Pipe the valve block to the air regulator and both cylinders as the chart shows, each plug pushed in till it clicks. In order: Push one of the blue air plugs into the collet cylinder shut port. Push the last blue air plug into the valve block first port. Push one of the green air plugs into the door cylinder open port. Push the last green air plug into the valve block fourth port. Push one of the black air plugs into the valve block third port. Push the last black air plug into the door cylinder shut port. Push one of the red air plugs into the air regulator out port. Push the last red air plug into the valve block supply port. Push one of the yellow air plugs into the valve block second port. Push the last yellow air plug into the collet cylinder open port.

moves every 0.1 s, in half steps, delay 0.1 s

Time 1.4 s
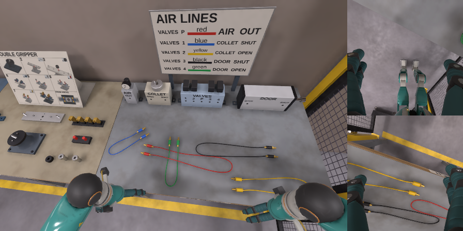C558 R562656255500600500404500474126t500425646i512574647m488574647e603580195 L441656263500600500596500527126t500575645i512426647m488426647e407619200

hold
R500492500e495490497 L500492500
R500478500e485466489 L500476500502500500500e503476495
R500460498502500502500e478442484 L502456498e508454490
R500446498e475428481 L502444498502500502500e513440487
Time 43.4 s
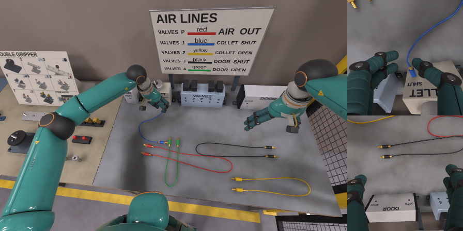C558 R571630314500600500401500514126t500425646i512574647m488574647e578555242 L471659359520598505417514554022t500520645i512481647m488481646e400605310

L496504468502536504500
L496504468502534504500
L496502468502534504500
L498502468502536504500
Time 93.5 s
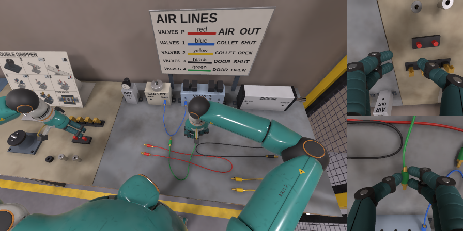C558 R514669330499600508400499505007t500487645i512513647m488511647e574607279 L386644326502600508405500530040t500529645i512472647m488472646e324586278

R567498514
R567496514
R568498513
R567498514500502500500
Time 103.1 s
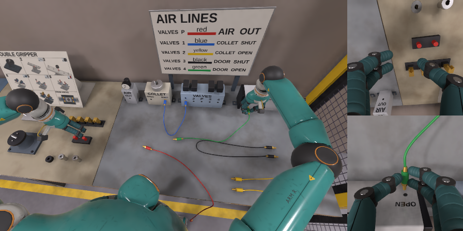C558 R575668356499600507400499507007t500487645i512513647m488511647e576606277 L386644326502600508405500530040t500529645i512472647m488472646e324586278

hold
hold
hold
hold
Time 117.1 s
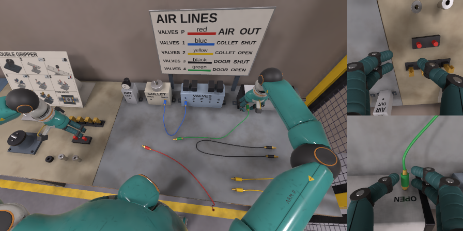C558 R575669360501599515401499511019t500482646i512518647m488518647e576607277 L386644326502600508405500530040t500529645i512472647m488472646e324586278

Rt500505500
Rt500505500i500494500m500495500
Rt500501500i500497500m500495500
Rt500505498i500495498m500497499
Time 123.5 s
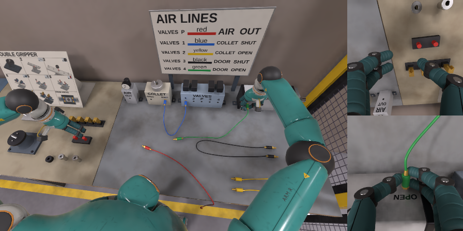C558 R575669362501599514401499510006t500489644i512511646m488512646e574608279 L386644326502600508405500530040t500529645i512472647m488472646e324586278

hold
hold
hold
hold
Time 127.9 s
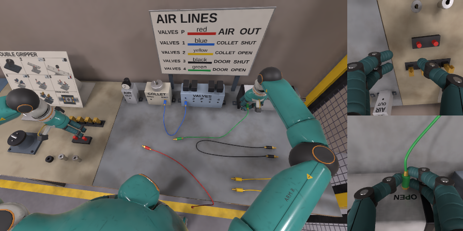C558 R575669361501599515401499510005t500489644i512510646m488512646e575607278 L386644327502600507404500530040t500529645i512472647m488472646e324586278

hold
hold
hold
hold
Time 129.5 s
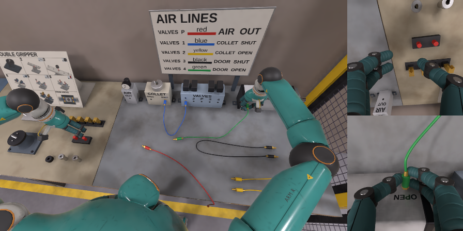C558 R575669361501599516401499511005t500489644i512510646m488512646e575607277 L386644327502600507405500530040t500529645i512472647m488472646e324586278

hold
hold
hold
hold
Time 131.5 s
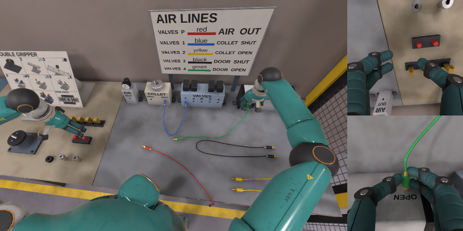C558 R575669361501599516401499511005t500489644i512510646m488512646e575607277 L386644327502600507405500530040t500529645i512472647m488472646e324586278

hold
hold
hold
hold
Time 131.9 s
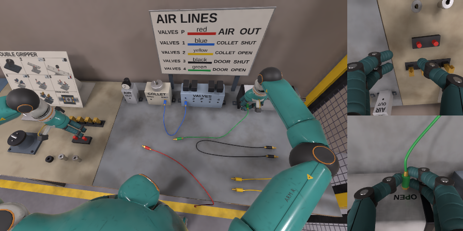C558 R575669361501599516401499511005t500489644i512510646m488512646e575607277 L386644327502600507405500530040t500529645i512472647m488472646e324586278

hold
hold
hold
hold
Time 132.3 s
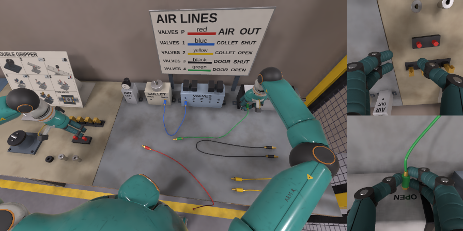C558 R575669361501599516401499511005t500489644i512510646m488512646e575607277 L386644327502600507405500530040t500529645i512472647m488472646e324586278

hold
hold
hold
hold
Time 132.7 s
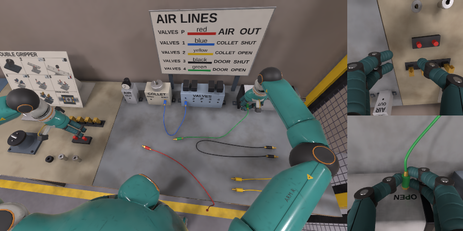C558 R575669361501599516401499511005t500489644i512510646m488512646e575607277 L386644327502600507405500530040t500529645i512472647m488472646e324586278

hold
hold
hold
hold
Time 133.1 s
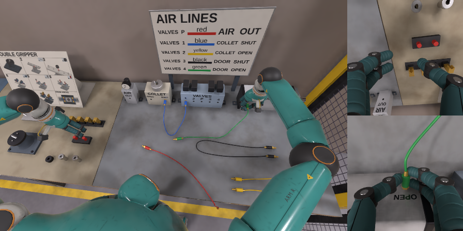C558 R575669361501599516401499511005t500489644i512510646m488512646e575607277 L386644327502600507405500530040t500529645i512472647m488472646e324586278

hold
hold
hold
hold
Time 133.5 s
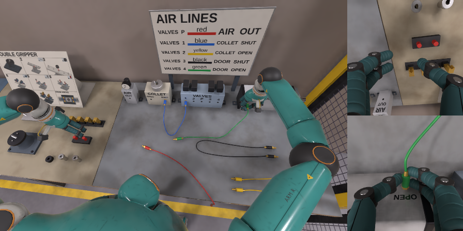C558 R575669361501599516401499511005t500489644i512510646m488512646e575607277 L386644327502600507405500530040t500529645i512472647m488472646e324586278

hold
hold
hold
hold
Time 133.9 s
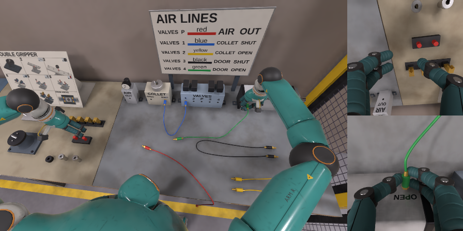C558 R575669361501599516401499511005t500489644i512510646m488512646e575607277 L386644327502600507405500530040t500529645i512472647m488472646e324586278

hold
hold
hold
hold
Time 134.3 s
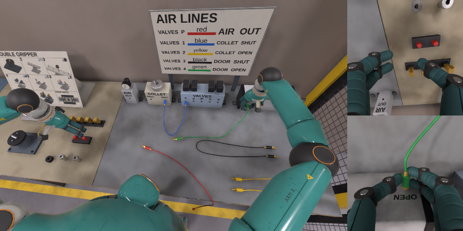C558 R575669361501599516401499511005t500489644i512510646m488512646e575607277 L386644327502600507405500530040t500529645i512472647m488472646e324586278

hold
hold
hold
hold
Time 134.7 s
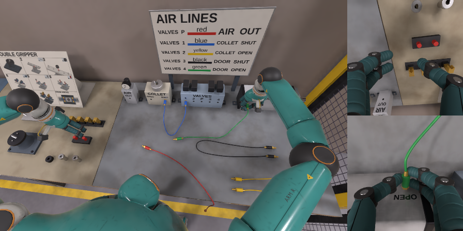C558 R575669361501599516401499511005t500489644i512510646m488512646e575607277 L386644327502600507405500530040t500529645i512472647m488472646e324586278

hold
hold
hold
hold
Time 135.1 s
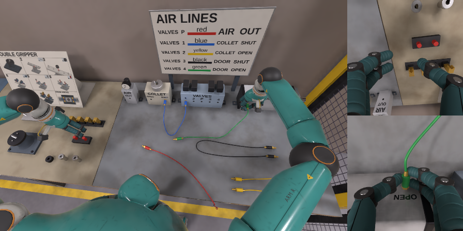C558 R575669361501599516401499511005t500489644i512510646m488512646e575607277 L386644327502600507405500530040t500529645i512472647m488472646e324586278

hold
hold
hold
hold
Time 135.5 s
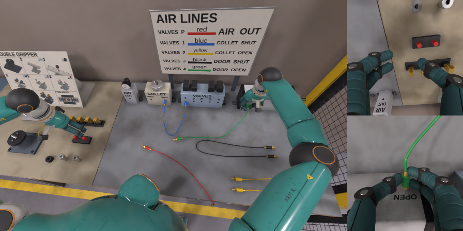C558 R575669361501599516401499511005t500489644i512510646m488512646e575607277 L386644327502600507405500530040t500529645i512472647m488472646e324586278

hold
hold
hold
hold
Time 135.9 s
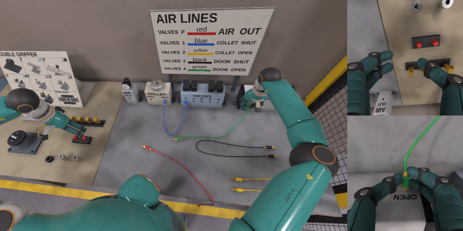C558 R575669361501599516401499511005t500489644i512510646m488512646e575607277 L386644327502600507405500530040t500529645i512472647m488472646e324586278

hold
hold
hold
hold
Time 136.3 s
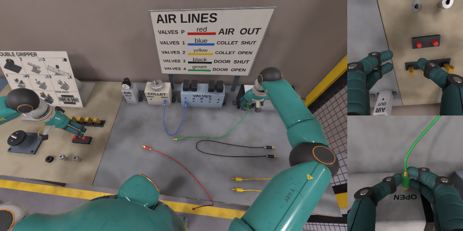C558 R575669361501599516401499511005t500489644i512510646m488512646e575607277 L386644327502600507405500530040t500529645i512472647m488472646e324586278

hold
R499498498500500500500 L499498498502500499500
hold
hold
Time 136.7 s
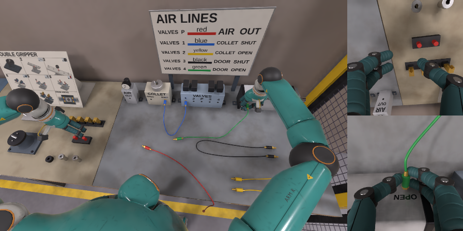C558 R575669362501599516401499510005t500489644i512510646m488512646e575607278 L386644327502600508405500530040t500529645i512472647m488472646e324586278

hold
R500500500 L499494498
hold
hold
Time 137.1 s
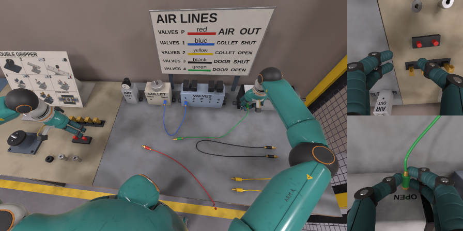C558 R575669362501599516401499510005t500489644i512510646m488512646e575607278 L386643326503600508405500530040t500529645i512472647m488472646e324585277

hold
hold
Rt500521489i500484492m500483492
Rt500509496i500494497m500493497
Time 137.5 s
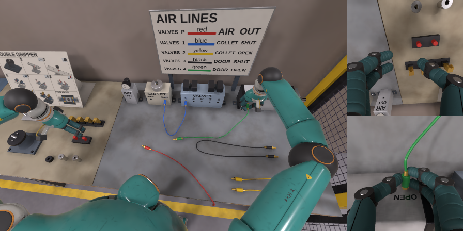C558 R575669362501599516401499510005t500489644i512510646m488512646e575607278 L386643326503600508405500530040t500529645i512472647m488472646e324585277

Rt500496500i500505500m500503500
Rt500492501i500508500m500506500
Rt500491501i500508500m500507500
Rt500493501i500507500
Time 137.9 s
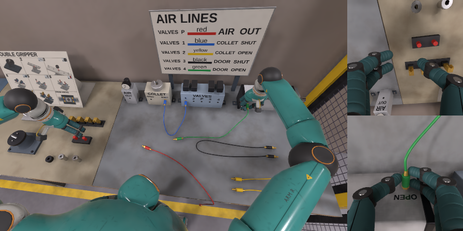C558 R575669361501599516401499510012t500485645i512514646m488514646e575607278 L386643326503600508405500530040t500529645i512472647m488472646e324585277

Rt500497500i500503500m500502500
Rt500501500
Rt500501500i500499500
hold
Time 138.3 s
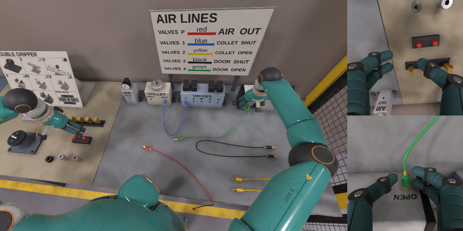C558 R575669362501599516401499511023t500479645i512519646m488519646e575607278 L386643326503600508405500530040t500529645i512472647m488472646e324585277

hold
hold
hold
R500494500
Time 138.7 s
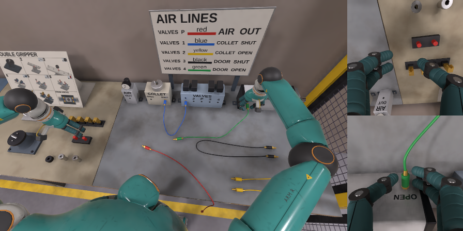C558 R575669362501599516401499511022t500480645i512519646m488519646e575607278 L386643326503600508405500530040t500529645i512472647m488472646e324585277

R500486500
R500488500
R500496500498500501500
hold
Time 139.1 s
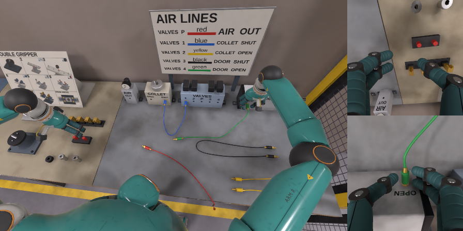C558 R575667362501599516401499511022t500480645i512519646m488519646e575607278 L386643326503600508405500530040t500529645i512472647m488472646e324585277

R500500500
hold
hold
hold
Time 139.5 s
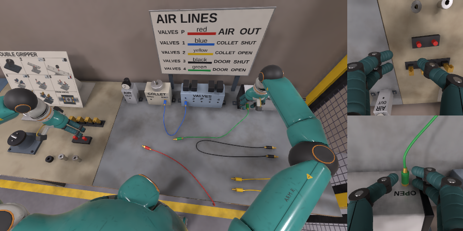C558 R575667362500599515401499511022t500480645i512519646m488519646e575607278 L386643326503600508405500530040t500529645i512472647m488472646e324585277

hold
hold
hold
hold
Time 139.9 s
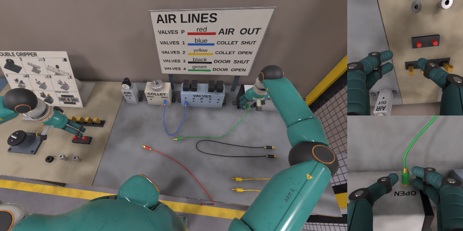C558 R575667362500599515401499511022t500480645i512519646m488519646e575607278 L386643326503600508405500530040t500529645i512472647m488472646e324585277

hold
hold
hold
R499496496
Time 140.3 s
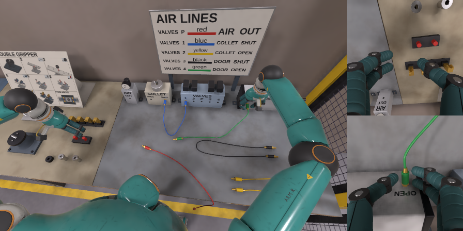C558 R575667361500599515401499511022t500480645i512519646m488519646e575607278 L386643326503600508405500530040t500529645i512472647m488472646e324585277

R498494491
R500488490
R500482490
R499476488
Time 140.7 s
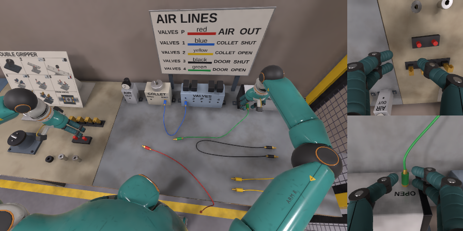C558 R575666360501599515401499511022t500480645i512519646m488519646e576605276 L386643326503600508405500530040t500529645i512472647m488472646e324585277

R497476482
R496478472
R496480462
R497486460500496500500
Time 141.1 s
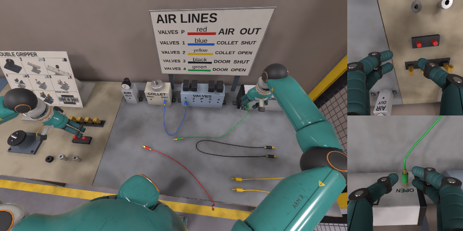C558 R574661355501599515401499511022t500480645i512519646m488519646e580602271 L386643326503600508405500530040t500529645i512472647m488472646e324585277

R495492464500488500500
R494498469497480500500
R494500472497474500500
R489502473499470498500
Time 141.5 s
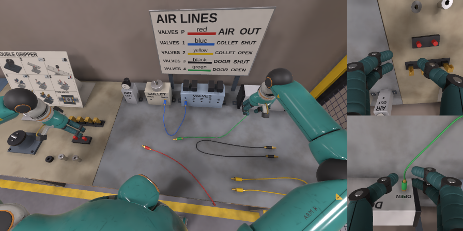C558 R573659347500599514400500500022t500480645i512519646m488519646e584601264 L386643326503600508405500530040t500529645i512472647m488472646e324585277

R486500475499468498500
R484498477498468501500
R482500476498470501500
R480500477499470498500
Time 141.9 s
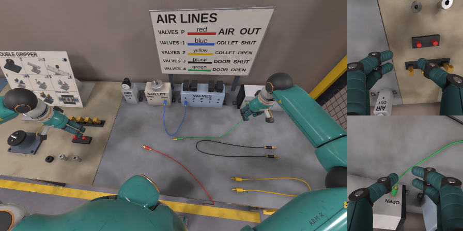C558 R571659343497599514402500479022t500480645i512519646m488519646e585600261 L386643326503600508405500530040t500529645i512472647m488472646e324585277

R476500478499468498500
R471500479499468498500
R471502479497470500500
R470502480497470500500
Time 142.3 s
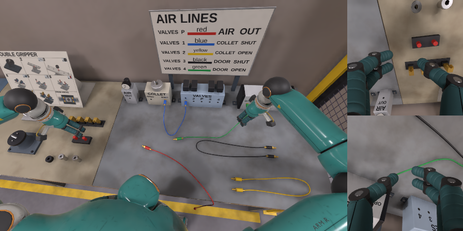C558 R564659337495599512411501454022t500480645i512519646m488519646e587599258 L386643326503600508405500530040t500529645i512472647m488472646e324585277

R468504482499470498500
R464504482500470500500
R462502484500470500500
R459502486497470500500
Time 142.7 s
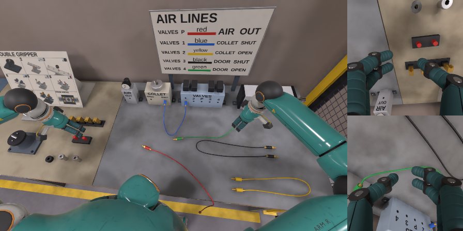C558 R558660334494599510422501438022t500480645i512519646m488519646e587599258 L386643326503600508405500530040t500529645i512472647m488472646e324585277

R456504486497468500500
R455506487499468498500
R450506488499470498500
R449506489499470498500
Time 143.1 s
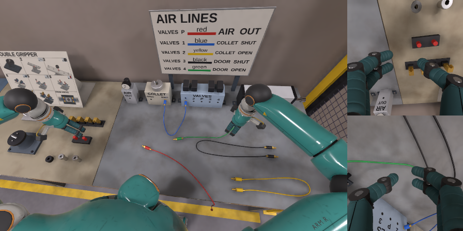C558 R549661330492599507439501421022t500480645i512519646m488519646e586600259 L386643326503600508405500530040t500529645i512472647m488472646e324585277

R448506492497470500500
R444506493498470501500
R442506494500470500500
R441506495499468498500e482504532
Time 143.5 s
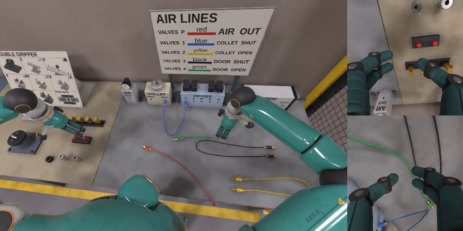C558 R536662328492600504461500408022t500480645i512519646m488519646e583603266 L386643326503600508405500530040t500529645i512472647m488472646e324585277

R438508495499468498500
R436510496499470498500
R433512498497470500500
R432510500498470501500
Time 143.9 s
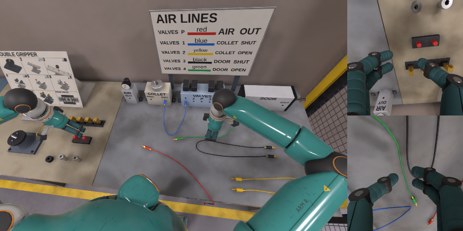C558 R522664327492600501483500401022t500480645i512519646m488519646e578605274 L386643326503600508405500530040t500529645i512472647m488472646e324585277

R430510501500470500500
R431512502499470498500
R432512504499472498500
R438512505500478500500
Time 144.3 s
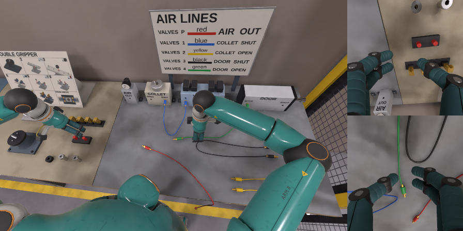C558 R507666328493600498506499400022t500480645i512519646m488519646e569608284 L386643326503600508405500530040t500529645i512472647m488472646e324585277

R444512503500486500500
R452510504500492500500
R461508505
R472506504
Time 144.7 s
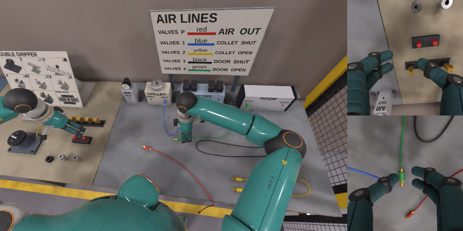C558 R497669329493600497516498401022t500480645i512519646m488519646e563610289 L386643326503600508405500530040t500529645i512472647m488472646e324585277

R481504502
R488502501
hold
hold
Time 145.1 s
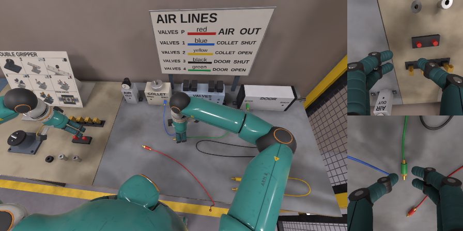C558 R492670329493600497516499401022t500480645i512519646m488519646e559611292 L386643326503600508405500530040t500529645i512472647m488472646e324585277

hold
hold
hold
R502504499
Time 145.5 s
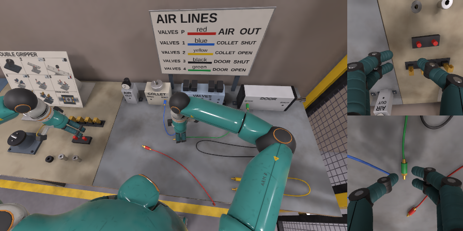C558 R492670329493600498516499401022t500480645i512519646m488519646e559611292 L386643326503600508405500530040t500529645i512472647m488472646e324585277

R502506499
hold
hold
hold
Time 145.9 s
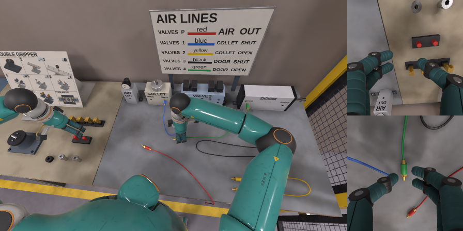C558 R492670329493600498516499401022t500480645i512519646m488519646e560612292 L386643326503600508405500530040t500529645i512472647m488472646e324585277

hold
hold
hold
hold
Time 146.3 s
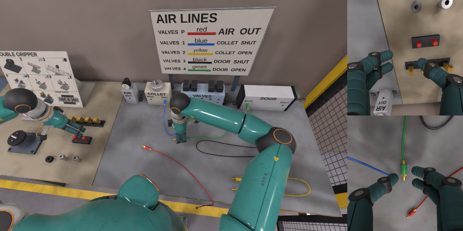C558 R492670329493600498516499401022t500480645i512519646m488519646e560612292 L386643326503600508405500530040t500529645i512472647m488472646e324585277

hold
hold
hold
hold
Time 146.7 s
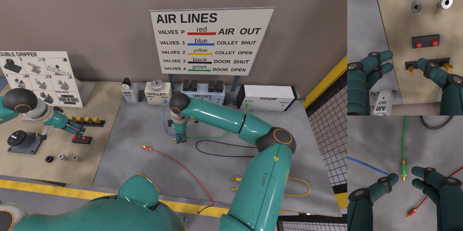C558 R492670329493600498516499401022t500480645i512519646m488519646e560612292 L386643326503600508405500530040t500529645i512472647m488472646e324585277

hold
hold
hold
hold
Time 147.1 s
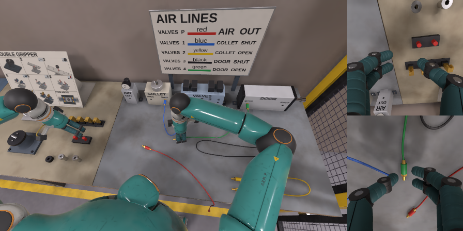C558 R492670329493600498516499401022t500480645i512519646m488519646e560612292 L386643326503600508405500530040t500529645i512472647m488472646e324585277

hold
hold
hold
hold
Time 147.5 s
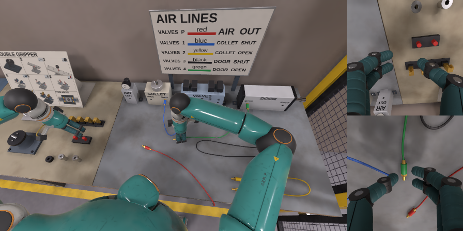C558 R492670329493600498516499401022t500480645i512519646m488519646e560612292 L386643326503600508405500530040t500529645i512472647m488472646e324585277

hold
hold
hold
hold
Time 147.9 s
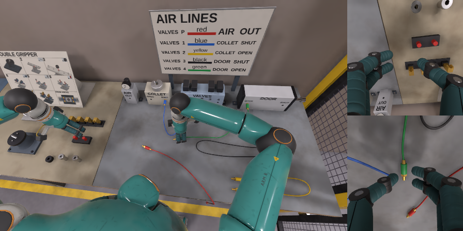C558 R492670329493600498516499401022t500480645i512519646m488519646e560612292 L386643326503600508405500530040t500529645i512472647m488472646e324585277

hold
hold
hold
hold
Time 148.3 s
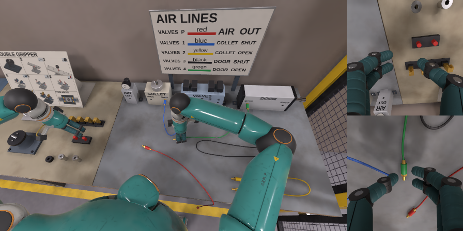C558 R492670329493600498516499401022t500480645i512519646m488519646e560612292 L386643326503600508405500530040t500529645i512472647m488472646e324585277

hold
hold
hold
hold
